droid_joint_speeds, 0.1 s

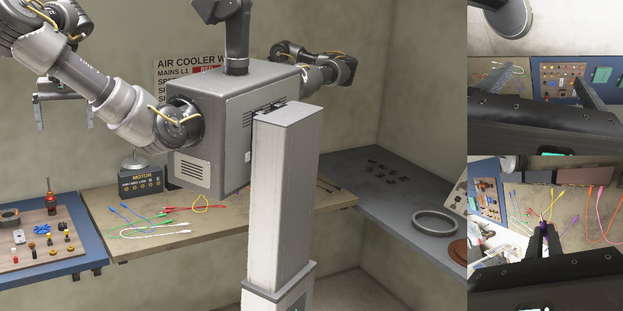R joints 127 97 -118 111 -71 19 -60, 398 -508 321, 34 45 -82, -9 -86 -51, 11. L joints 154 45 -121 134 -73 42 133, 358 301 506, 0 0 -100, 64 77 0, 110. Torso joints 864. Base. Camera -736 1063 969, 55 -74 -39, -80 -60 2

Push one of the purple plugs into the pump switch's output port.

[-0.37, 0.20, -0.39, -0.06, 0.52, -0.85, -0.21, 0.94, 0.00, -0.01, 0.01, 0.01, 0.01, 0.01, 0.02, 0.00, 0.000, 0.000, 0.000, 0.00]
